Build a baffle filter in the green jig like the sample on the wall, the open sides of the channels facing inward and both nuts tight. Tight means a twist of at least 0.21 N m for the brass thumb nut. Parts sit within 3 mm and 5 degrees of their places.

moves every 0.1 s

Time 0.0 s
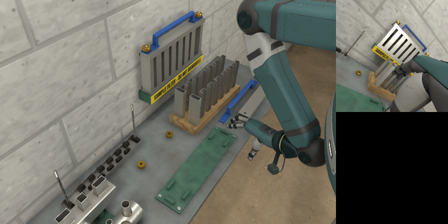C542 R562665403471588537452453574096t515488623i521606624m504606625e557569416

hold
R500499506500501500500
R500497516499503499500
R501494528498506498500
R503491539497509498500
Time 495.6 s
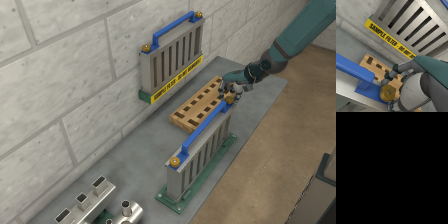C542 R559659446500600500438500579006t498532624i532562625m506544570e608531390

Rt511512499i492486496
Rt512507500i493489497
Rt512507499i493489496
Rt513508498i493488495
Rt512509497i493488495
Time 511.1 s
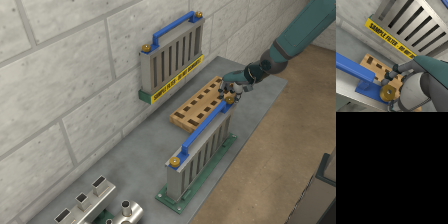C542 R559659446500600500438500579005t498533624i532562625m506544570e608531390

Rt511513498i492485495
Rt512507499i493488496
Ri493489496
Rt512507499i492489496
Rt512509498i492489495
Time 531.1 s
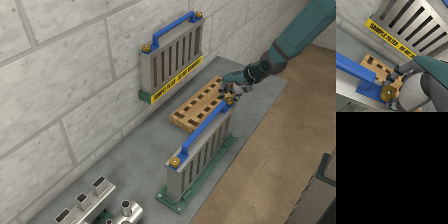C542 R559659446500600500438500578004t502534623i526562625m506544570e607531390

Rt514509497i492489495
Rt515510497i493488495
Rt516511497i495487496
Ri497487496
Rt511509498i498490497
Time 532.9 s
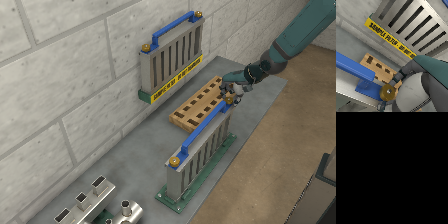C542 R559659446500600500438500579021t515522624i515572625m506543574e607531390

hold
R500500500
hold
R500501500
hold
R500501500
hold
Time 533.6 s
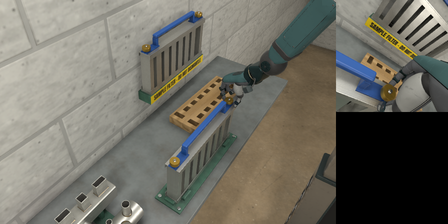C542 R559660446500600500438500579021t515522625i515572625m506544575e607531390

R500501500
hold
R500501500
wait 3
R500501500
hold
hold
R500500500
hold
Ri500500501
hold
hold
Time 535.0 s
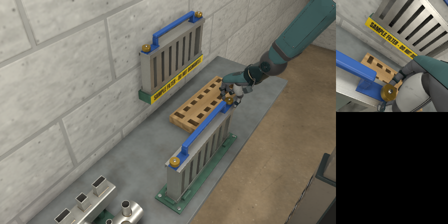C542 R559660446500600500438500579022t515522625i515573626m506544575e607532391

hold
Rt500506500i500492500
Ri500492499
R501501499i500491499
R501501499500500500500t500500499i500490499
Rt500502499i500497499
Rt501507499i501493498m500500499
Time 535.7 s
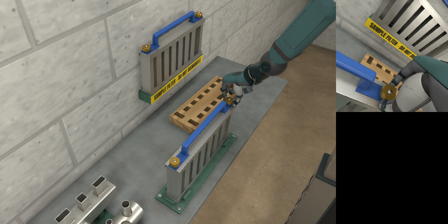C542 R559660446500600500438500579015t515525624i515566626m506544575e607532391

Rt501512498i502489497m500500497
Rt501514497i502486496
R500502500m500500497
Rt501514497m500500497
Rm500500497
R500501500m500500497
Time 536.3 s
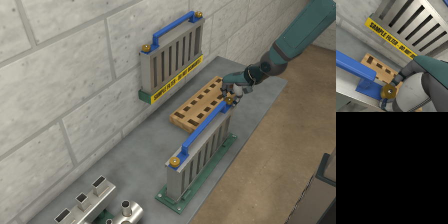C542 R559660446500600500438500579013t515527625i515566625m507544569e607532391

hold
Rm500500497
hold
Rm500500497
hold
Rm500500497
hold
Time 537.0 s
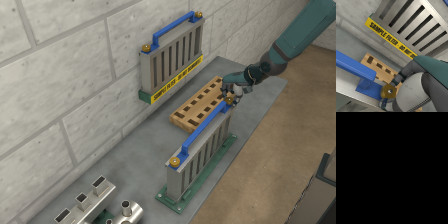C542 R559660446500600500438500579013t515527625i515566625m507544564e607532391

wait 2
R500500500t500508498i501491498
Rt500501500i500499500
Rt500498500i500502500
Rt500496500i500504500
Rt500494500i500505500m500500502
Rt500496500i500505500m500499506
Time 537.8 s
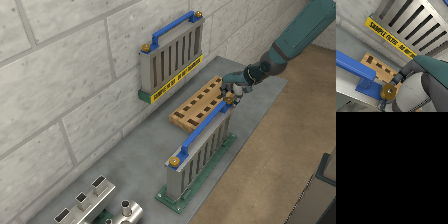C542 R559660446500600500438500579017t515524625i515569625m507544563e607532391

Ri500504500m500498507
Ri500503500m500499507
Ri501500500m499501505
Ri500499500m499501504
hold
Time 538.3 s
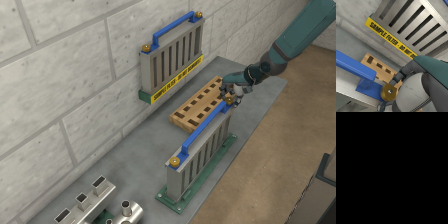C542 R559660446500600500438500579022t515521625i515573626m506543573e607532391

Rt500501500
Ri500499500
R500499500
R500497499
R500496499
hold
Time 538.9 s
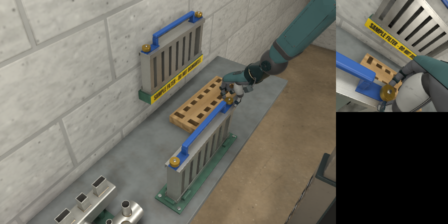C542 R559659446500600500438500579021t515522625i515573626m506543574e608531390

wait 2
Rt500506500i500494500
hold
Rt500506500i500494500
Rt500502500
Rt500505499i500494499
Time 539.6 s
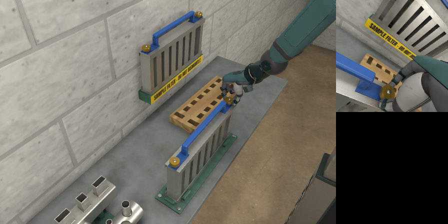C542 R559659446500600500438500579013t515527625i515567626m506543574e608531390

Rt501510497i501490497m500500497
Rt501514496i502486496
Rm500500497
Rt501514496i502486496m500500497
Rm500500497
Rm500500497
hold
Rm500500497
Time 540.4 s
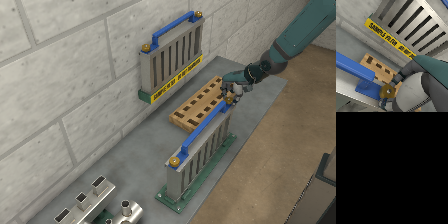C542 R559659446500600500438500579012t515528624i515566625m506543567e608531390

hold
Rm500500497
hold
hold
Rt500513496m500501499
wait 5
Rt501509498i502491498m500500501
Rt500497500i500503500m500500502
Rt499495500i501505500m500500503
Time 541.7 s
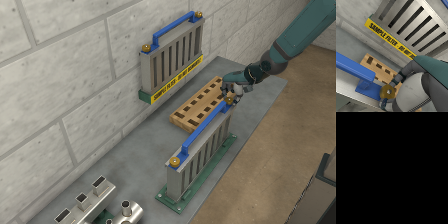C542 R559659446500600500438500579014t516527624i515567625m506544564e608531390

Rt494497500i506503500
Rt488501500i512499500m500500502
Rt484506500i514494500m500500502
Rt488508500i511492500
Rt496510500i503491499m500500502
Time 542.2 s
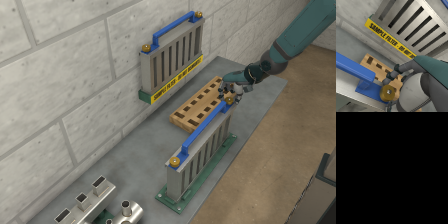C542 R559659446500600500438500579011t499529624i531565626m506544567e608531390

Rt506512499i496488497
Rt511514498i493486496
Rt512508499i493489497
Rm500500501
Rt512508499i493489496
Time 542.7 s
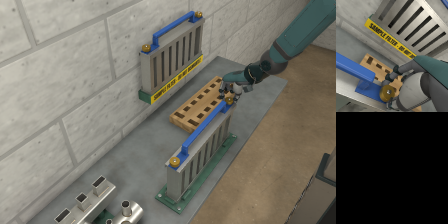C542 R559659446500600500438500579004t502534624i529562626m506544569e608531390

Rt512509498i493489496
R501500500t513509497i493489495
Rt514510496i493489495
Rt514511496i493488495
Ri494488496
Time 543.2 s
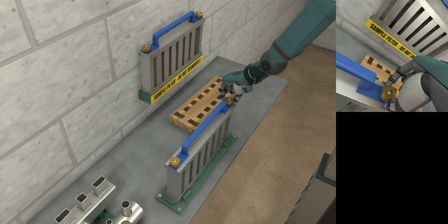C542 R559659446500600500438500578008t505531624i523564625m506544570e607531390

Rt514512497i496487496
Rt510497501i496502500
Rt510494501i497504500
Rt508494501i498505500
Rt499497500i503502500
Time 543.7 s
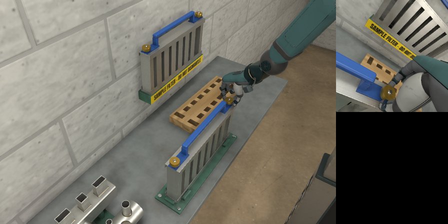C542 R559659446500600500438500578017t515525624i515570626m506544570e607531390

Rt490500500i509499500
Rt485505500i514495500
Rt485508500i513493500
Rt493509499i507492499
Rt503512499i499490498
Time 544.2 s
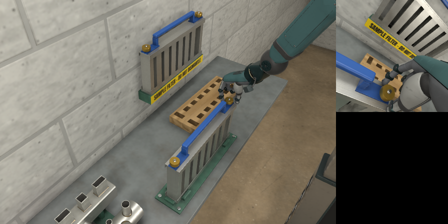C542 R559659446500600500438500579011t498528625i531565626m506544570e608531390

Rt510514498i493486496
Rt511513498i492486496
Rt511507500i493489497
Rt512507499
Rt512507498i493489496
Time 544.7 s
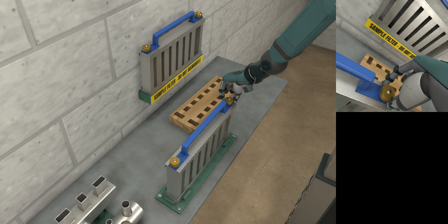C542 R559659446500600500438500579004t502534624i528562626m506544570e608531390

Rt513508497i493489495
Rt513509497i493489495
Rt513510497i493488496
Rt514511497i494488496
Ri495487496
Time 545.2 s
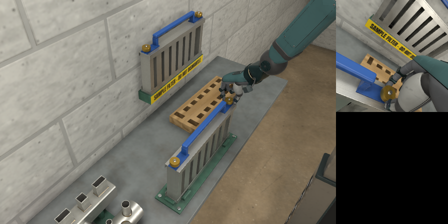C542 R559659446500600500438500578009t505531624i520565626m506544570e607531390

Rt514513497
Rt510508498i498491497
Rt510499500i498500499
Rt510493501i498506500
hold
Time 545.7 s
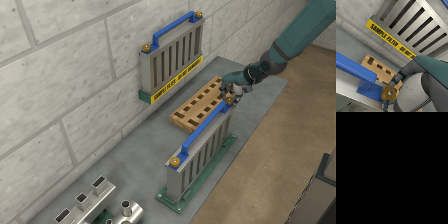C542 R558659446500600500438500578014t510527624i516568625m506544570e607531390

Rt503497500i499502500
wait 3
Rm500500502
hold
Rm500500502
Rt500497500i500502500m500500502
Rm500500502
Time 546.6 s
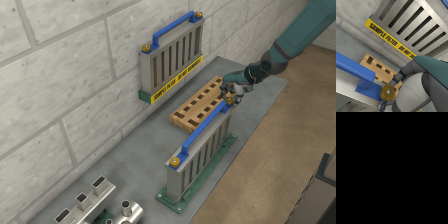C542 R559659446500600500438500579021t515522624i515572626m506544572e608531390

R500501500i500501500m500500502
hold
R500501500
hold
R500501500
hold
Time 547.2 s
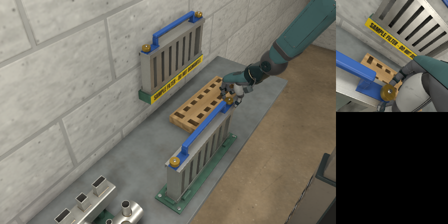C542 R559660446500600500438500579023t515521624i515573626m506544574e607531390

hold
R500500500
R500501500
hold
R500501500
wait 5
R500499500
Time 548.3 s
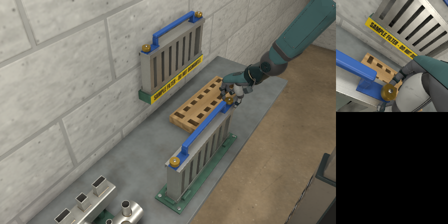C542 R559660446500600500438500579023t515521624i515573626m506544574e607532391

R500498500
R500498500
R500498500
R500498500
hold
